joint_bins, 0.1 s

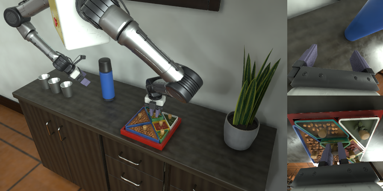R joints 43 38 -106 106 -143 64 -136, 282 -158 930, 0 0 -100, 69 -73 0, 18. L joints -66 34 -20 118 -69 -31 93, 27 278 973, 64 0 -77, 0 -100 0, 94. Torso joints 643. Base. Camera -176 -1041 1719, 34 75 -56, 91 -42 -2

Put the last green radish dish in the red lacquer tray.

127 127 128 125 128 126 127 0 128 128 128 128 128 128 128 255 128 128 128 128
